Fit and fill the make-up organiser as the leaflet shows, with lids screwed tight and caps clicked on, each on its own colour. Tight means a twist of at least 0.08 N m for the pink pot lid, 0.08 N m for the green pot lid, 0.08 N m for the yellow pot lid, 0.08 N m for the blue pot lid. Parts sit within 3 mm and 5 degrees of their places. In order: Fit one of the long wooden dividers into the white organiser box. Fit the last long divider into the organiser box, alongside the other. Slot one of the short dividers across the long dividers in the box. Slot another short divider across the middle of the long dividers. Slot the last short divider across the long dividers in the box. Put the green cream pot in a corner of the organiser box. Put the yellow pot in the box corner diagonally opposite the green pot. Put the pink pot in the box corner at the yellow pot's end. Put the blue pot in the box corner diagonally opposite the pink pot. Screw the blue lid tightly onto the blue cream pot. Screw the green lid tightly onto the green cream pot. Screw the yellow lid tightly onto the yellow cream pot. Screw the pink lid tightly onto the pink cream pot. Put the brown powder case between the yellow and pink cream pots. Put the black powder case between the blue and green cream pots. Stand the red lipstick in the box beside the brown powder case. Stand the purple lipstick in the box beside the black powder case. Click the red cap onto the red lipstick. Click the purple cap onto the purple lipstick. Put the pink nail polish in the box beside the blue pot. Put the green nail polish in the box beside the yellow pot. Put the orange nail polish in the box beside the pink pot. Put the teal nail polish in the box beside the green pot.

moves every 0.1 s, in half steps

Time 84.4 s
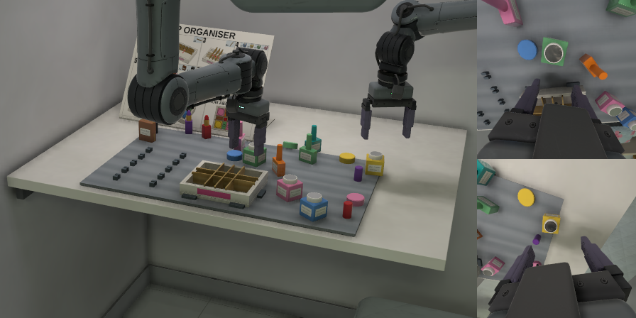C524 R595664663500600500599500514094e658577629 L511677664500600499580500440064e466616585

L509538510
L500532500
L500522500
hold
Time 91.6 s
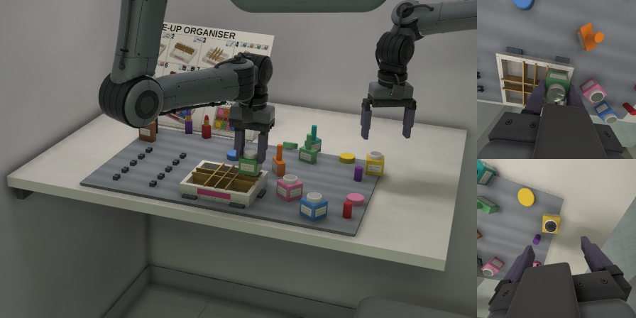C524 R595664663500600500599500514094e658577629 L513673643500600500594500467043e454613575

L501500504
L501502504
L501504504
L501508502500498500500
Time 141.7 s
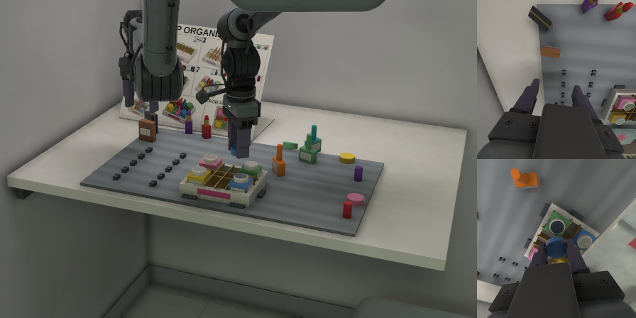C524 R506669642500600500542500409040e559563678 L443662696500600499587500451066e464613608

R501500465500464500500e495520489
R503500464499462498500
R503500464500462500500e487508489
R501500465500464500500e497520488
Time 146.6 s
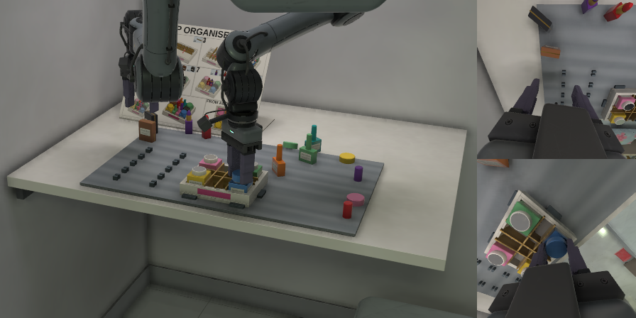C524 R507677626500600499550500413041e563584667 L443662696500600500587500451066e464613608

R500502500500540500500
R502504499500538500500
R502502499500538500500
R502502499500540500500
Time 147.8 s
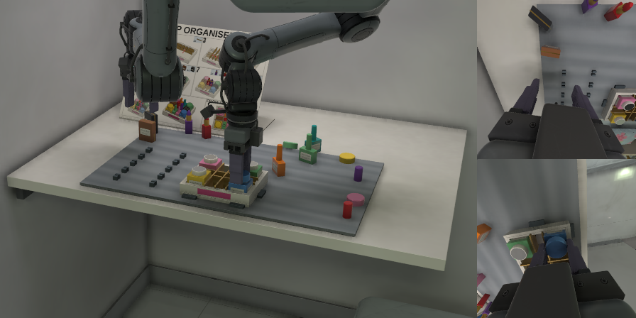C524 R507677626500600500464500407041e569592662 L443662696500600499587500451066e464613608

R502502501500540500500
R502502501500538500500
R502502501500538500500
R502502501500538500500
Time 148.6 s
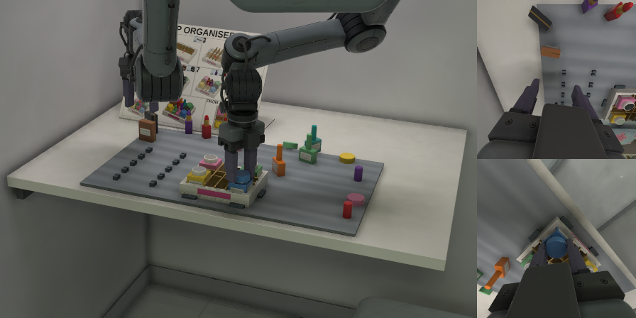C524 R507677626499600500418499443041e573596657 L443662696500600500587500451066e464613608

R502502501500538500500
R502502501500538500500
R502502499502538499500
R504504499499538498500
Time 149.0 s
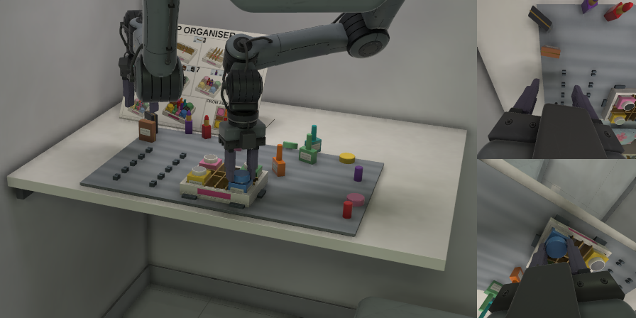C524 R507677626499600500405500469041e574599655 L443662696500600500587500451066e464613608

R504502499499538498500
R504502501500540500500
R504504501500540500500
R504504501499538498500
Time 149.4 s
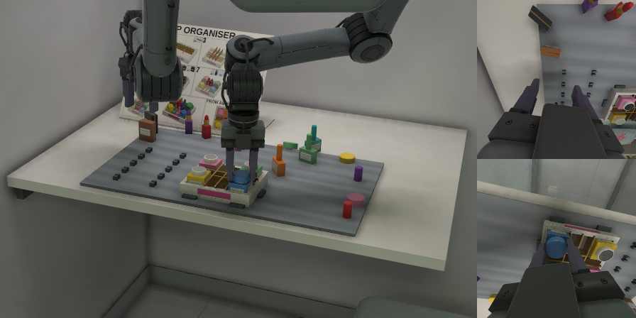C524 R508678626499600500400499499041e576601653 L443662696500600499587500451066e464613608

R504502499499538498500
R504502499502538499500
R504502499500538500500
R502502501499538498500
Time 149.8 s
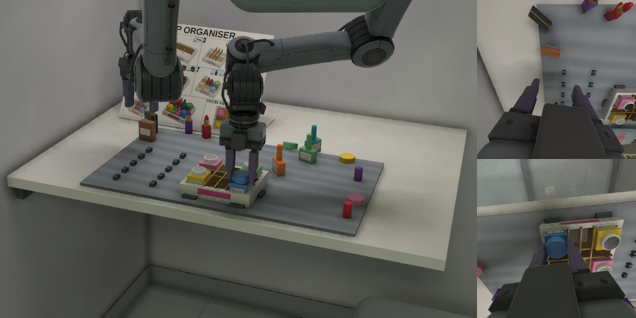C524 R508678626499600500404499528041e577602650 L443662696500600499587500451066e464613608

R502504501499538498500
R502502501500538500500
R502502499500540500500
R502502499499540498500
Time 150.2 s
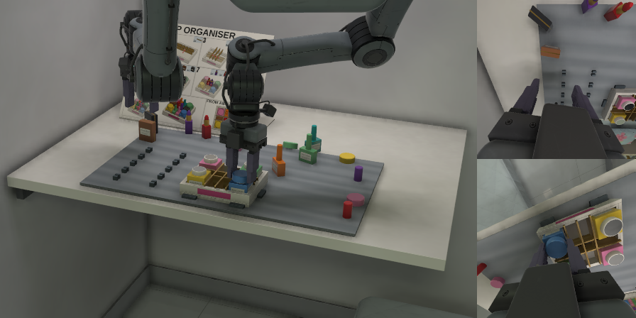C524 R508678626500600500416500555041e577602650 L443662696500600499587500451066e464613608

R502502499499538498500
R502502499500538500500
R502502499500538500500
R502502499499538498500
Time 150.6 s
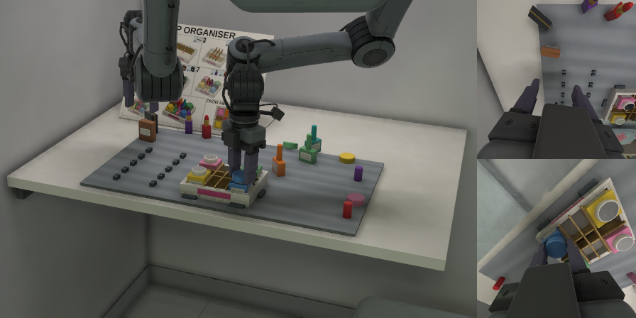C524 R508678626500600500436500577041e577602650 L443662696500600499587500451066e464613608

R502502499499538498500
R502502499500540500500
R502502499500540500500
R502502499499538498500
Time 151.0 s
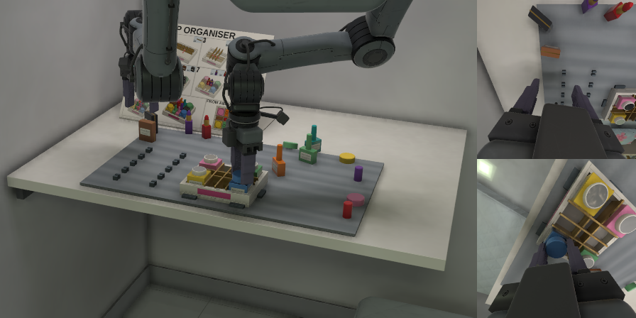C524 R508678626500600500461500592041e577602650 L443662696500600499587500451066e464613608

R502502499499538498500
R502504499500538500500
R501502498500538500500
R501502498500538500500
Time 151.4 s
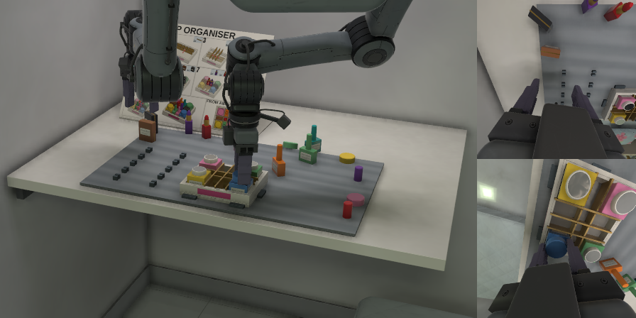C524 R508678626500600500486500599041e577602650 L443662696500600499587500451066e464613608

R502502499500528500500
hold
R502502499499504498500
hold
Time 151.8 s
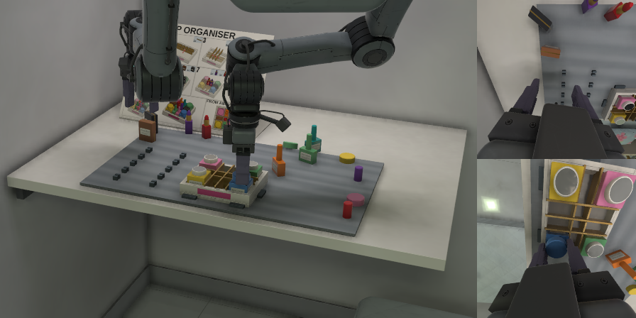C524 R508678626500600500503500600041e576602651 L443662696500600500587500451066e464613608

hold
R502502499500498500500
R502502499500502500500
R502502499500508500500
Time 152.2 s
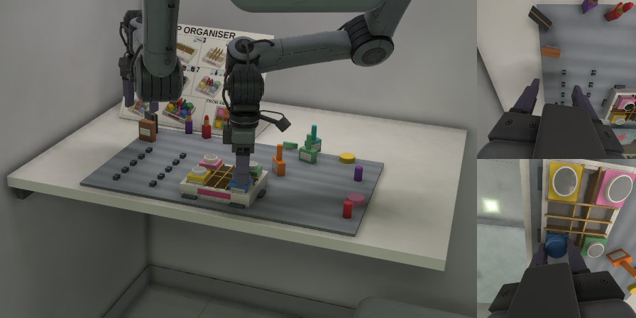C524 R508678626500600500505500600041e576602651 L443662696500600500587500451066e464613608

R502502499500514500500
R502504499500518500500
R501502498500524500500
R501502498500528500500
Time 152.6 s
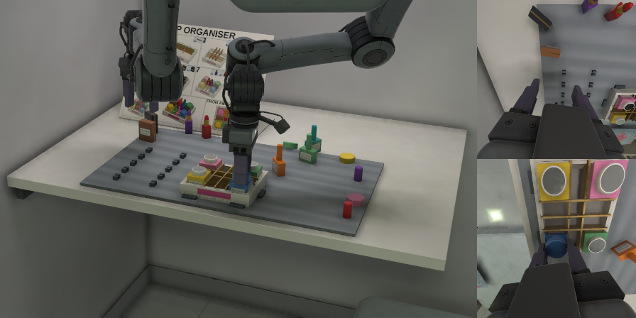C524 R508678626500600500521500598041e577603650 L443662696500600500587500451066e464613608

R501502498498530499500
R501502498498532499500
R501502498500532500500
R501502498500530500500
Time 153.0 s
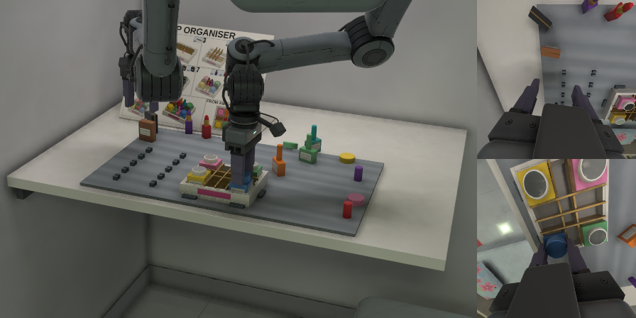C524 R508678625500600500543500590041e577602650 L443662696500600500587500451066e464613608

R501502498500530500500
R501502498500530500500
R501502498500532500500
R501502498498532501500
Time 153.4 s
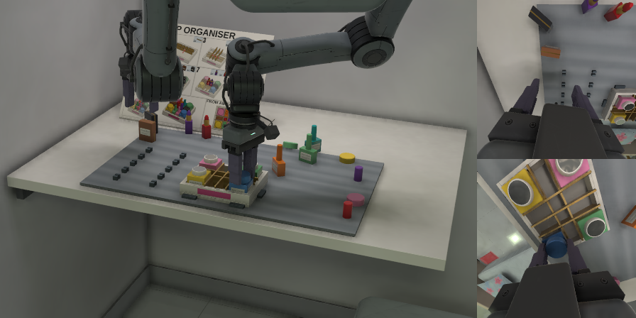C524 R508678625500600500564500577041e577603650 L443662696500600500587500451066e464613608

R501502498498530501500
R499502498499530498500
R499502498499532498500
R501502498500532500500
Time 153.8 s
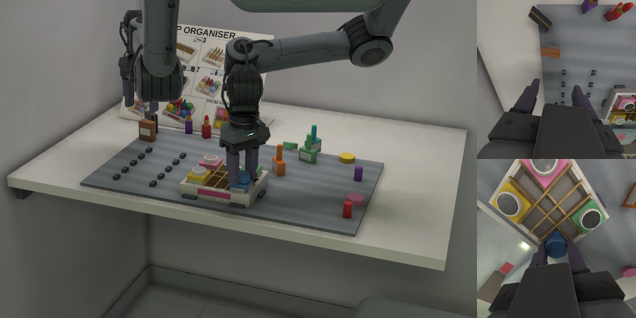C524 R508678625501600500580500560041e576602650 L443662696500600500587500451066e464613608

R501502498500530500500
R499502498500530500500
R500502500500524500500
hold
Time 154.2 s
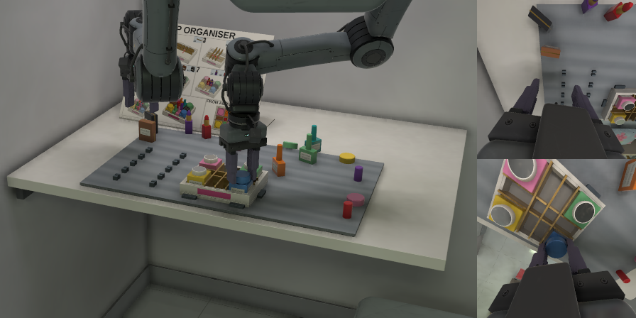C524 R508678625500600500590500543041e576602650 L443662696500600499587500451066e464613608

R502502499
hold
R500500500500500500500
hold
hold
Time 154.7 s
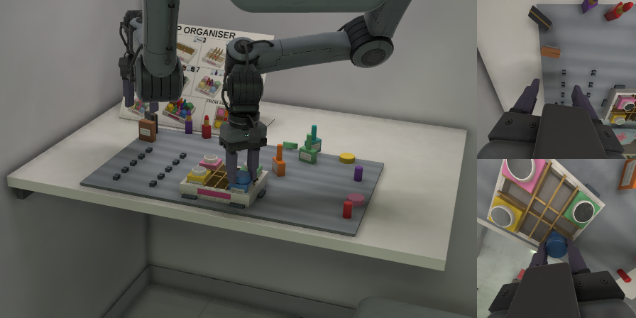C524 R508678625500600500590500543041e576602650 L443662696500600499587500451066e464613608

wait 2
R500500500500500500514
R500500500500498500513e496492509
R502500499e494488516
hold
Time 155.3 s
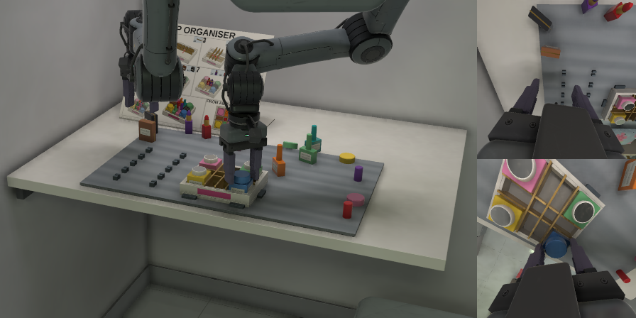C524 R508678625500600500590500544053e575601652 L443662696500600500587500451066e464613608

hold
hold
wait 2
R499500502500490500500e491488515
R497498503500476500500e483474531
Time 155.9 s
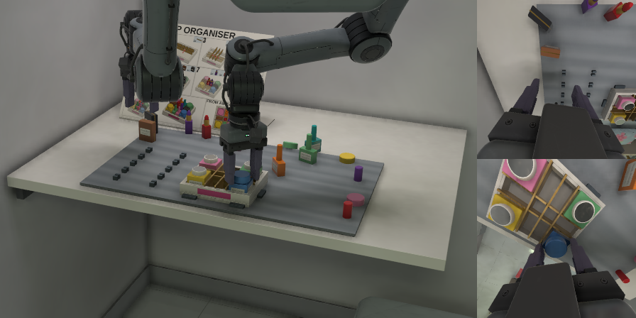C524 R508678625500600500589500546054e575600654 L443662696500600499587500451066e464613608

R495496505500458500500e474458548
R499498502500440500500e465446555
R501500502500418500500e467448546
R502500499498402499500
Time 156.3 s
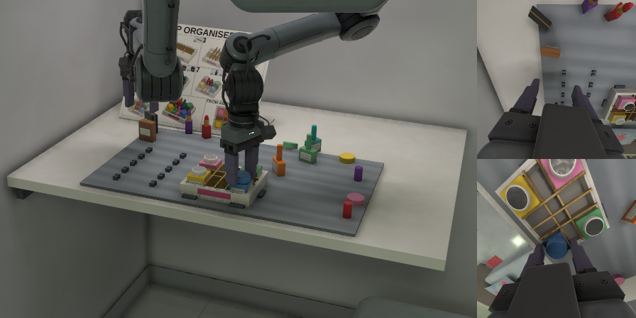C524 R507678626500600500559500581054e568590664 L443662696500600500587500451066e464613608

R502500499498396499500
R500500500500396500500e475464521
R500500500500396500500
R500500500500394500500e479472514
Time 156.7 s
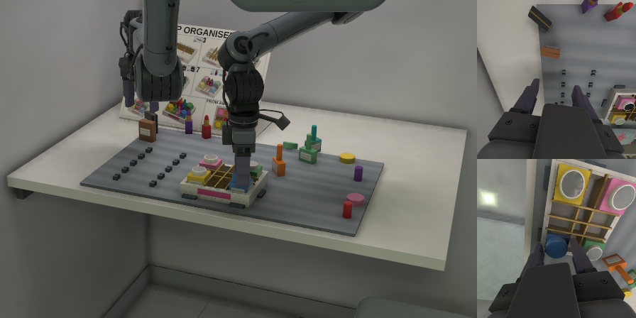C524 R508678626501600500484500599054e562582668 L443662696500600500587500451066e464613608

R500500500498396501500
R500500500498396501500e487484507
R500498500500394500500e491490504
R500500500500394500500e494494502
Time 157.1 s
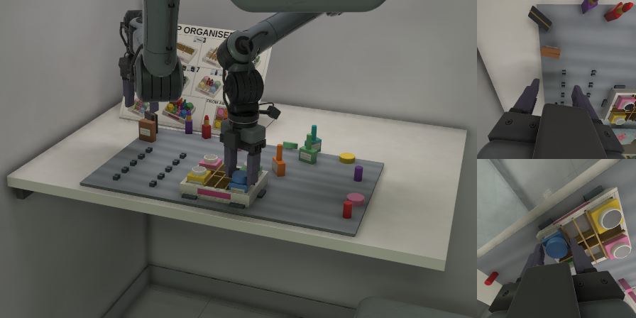C524 R508678625501600500418500557054e559578670 L443662696500600499587500451066e464613608

R500500500500396500500e498498501
R500500500500398500500e502502499
R499500498500412500500e506506498
R499500498500430500500e506504498
